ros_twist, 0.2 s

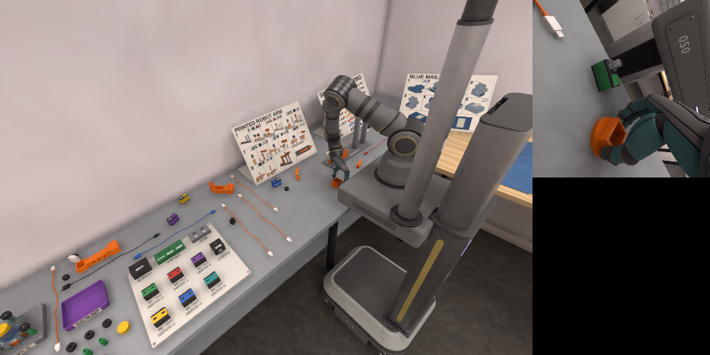R 297 13 24, 4 34 -94, -99 11 0, 36, tips 13 12 105, 20 61 106, 5 60 105. Base. Camera -234 760 785, 65 -43 -62, -62 -78 -11

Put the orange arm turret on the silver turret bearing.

twist: {linear: {x: 0.003, y: -0.003, z: 0.044}, angular: {x: 0.00, y: 0.00, z: 0.02}}
gripper: {position: 0.021}
thumb: {thumb_x: 0.000, thumb_y: 0.000, thumb_z: 0.000}
index: {index_x: 0.000, index_y: 0.000, index_z: 0.000}
middle: {middle_x: 0.000, middle_y: 0.000, middle_z: 0.000}
cmd_vel: {linear: {x: 0.000, y: 0.000}, angular: {z: 0.00}}
